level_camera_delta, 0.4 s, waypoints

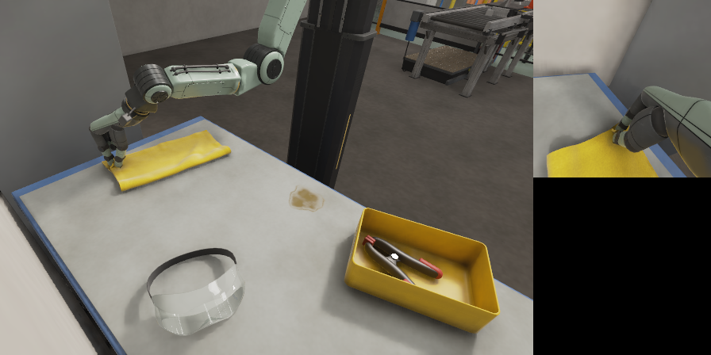R -395 499 653, -9 99 -12, -96 -6 26, 0, tips 20 44 150, 22 63 151, 8 53 82, -13 49 73. Camera 525, 3 64 77, 100 -5 0

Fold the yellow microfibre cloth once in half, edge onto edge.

R511466497497499490500t501521493i503481493m500501495r500502495
